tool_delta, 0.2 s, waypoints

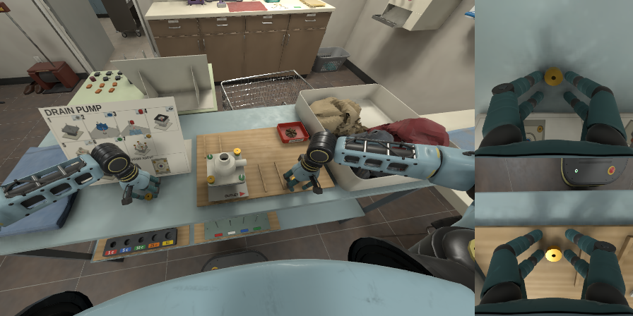R 230 556 273, 0 100 0, -99 0 -15, 32, tips 18 -24 131, 19 24 131, -19 24 131, -19 -24 131. L -338 567 244, 0 100 0, -99 0 -14, 31, tips 19 23 131, 19 -24 131, -19 -25 131, -19 24 131. Base. Head -9 54. Camera 583, 0 81 58, 100 0 0

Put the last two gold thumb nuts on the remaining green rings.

R501500500500499501479t500511500i500488500m500489500r500512500 L499499500500500500476t500489500i500511500m500511500r500488500
